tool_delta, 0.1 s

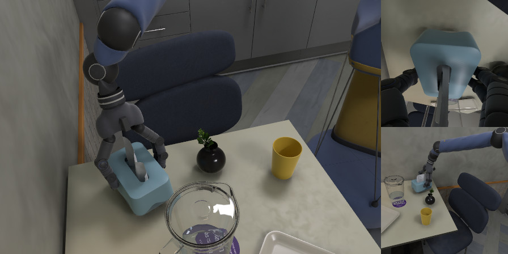R -166 627 509, 20 91 -36, 83 4 56, 103, tips 0 -63 177, 15 63 178, -15 61 178. Camera 716, -3 69 72, 100 5 0

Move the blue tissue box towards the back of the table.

R507492496502500504485t500517500i500488500m500486500
